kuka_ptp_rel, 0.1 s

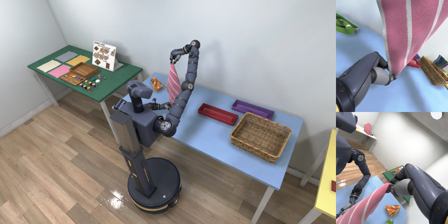R joints 117 1 -40 24 126 -115 -52, 487 -4 515, -21 37 -91, -44 79 42, 0, tips 14 38 126, 16 53 126, 6 45 63, -11 43 56, -22 42 51. L joints 18 39 -46 132 22 -33 99, 421 -29 86, 0 -96 -27, -100 0 -1, 0, tips 15 -40 125, 16 -53 126, 7 -45 63, -10 -43 56, -22 -42 51. Torso joints 583. Base. Camera -633 -870 1336, 55 48 -69, 58 -81 -10

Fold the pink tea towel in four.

R: PTP_REL {A1 0.31, A2 -0.37, A3 -0.16, A4 -1.30, A5 -0.18, A6 -0.38, A7 -0.72}
L: PTP_REL {A1 0.18, A2 0.00, A3 -0.07, A4 -0.29, A5 0.23, A6 0.14, A7 -0.04}
SET_base({forward -18.4, left 0.0, turn_left 0.03})
